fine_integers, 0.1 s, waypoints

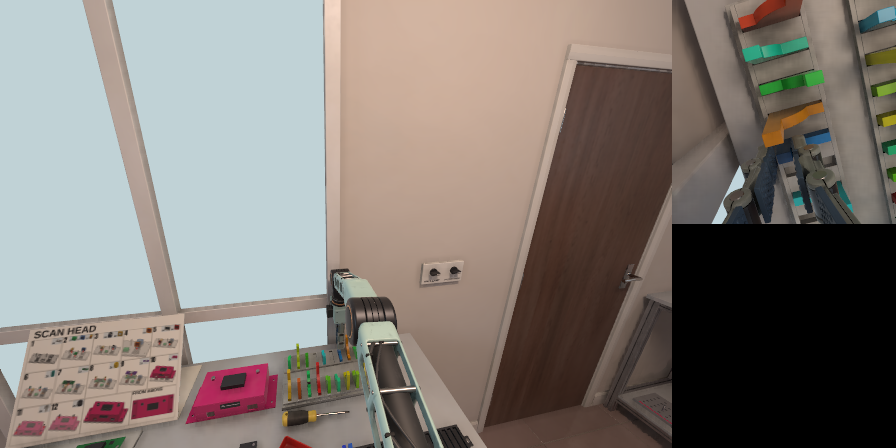R 718 -35 67, 0 0 -100, -100 1 0, 18. Base. Camera 12 117 757, 94 -18 -28, -19 -98 0
71805,-3517,6696,-22121,22282,-12,1755,0,0,0

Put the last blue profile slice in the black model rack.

71806,-3512,6696,-22137,22267,17,920,51,52,0
